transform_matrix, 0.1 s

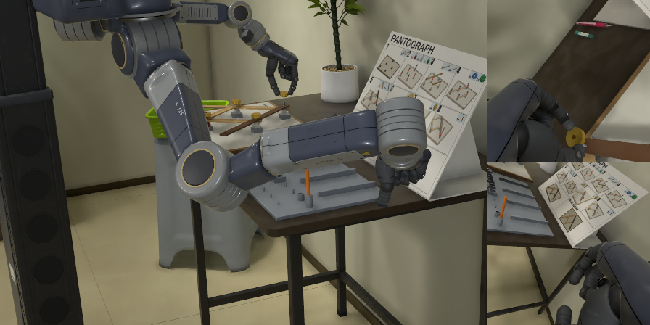R 360 -522 133, 6 30 -95, 70 67 26, 16, tips 18 25 107, 17 68 108, 6 43 74, -10 40 66, -22 39 60. L 636 327 94, 2 0 -100, -88 47 -1, 11, tips 15 -28 124, 15 -62 126, 7 -45 63, -10 -43 55, -22 -42 51. Base. Camera -366 -1539 629, 40 86 -33, 90 -44 -6
right matrix: -0.712 0.700 0.060 0.360 0.681 0.667 0.301 -0.522 0.170 0.255 -0.952 0.133; gripper: 0.016; thumb: 0.018 0.025 0.107; index: 0.017 0.068 0.108; middle: 0.006 0.043 0.074; ring: -0.010 0.040 0.066; little: -0.022 0.039 0.060
left matrix: -0.470 -0.882 0.016 0.636 -0.882 0.470 0.005 0.327 -0.012 -0.012 -1.000 0.094; gripper: 0.011; thumb: 0.015 -0.028 0.124; index: 0.015 -0.062 0.126; middle: 0.007 -0.045 0.063; ring: -0.010 -0.043 0.055; little: -0.022 -0.042 0.051
base: 0.000 0.000 0.000

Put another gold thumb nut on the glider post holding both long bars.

right matrix: -0.712 0.699 0.061 0.360 0.681 0.667 0.301 -0.522 0.170 0.256 -0.952 0.134; ring: -0.010 0.040 0.065; little: -0.021 0.039 0.060
left matrix: -0.457 -0.890 0.019 0.640 -0.890 0.457 0.004 0.334 -0.012 -0.015 -1.000 0.087; gripper: 0.000; thumb: 0.017 -0.043 0.120; index: 0.017 -0.049 0.122; ring: -0.010 -0.043 0.056; little: -0.022 -0.041 0.051
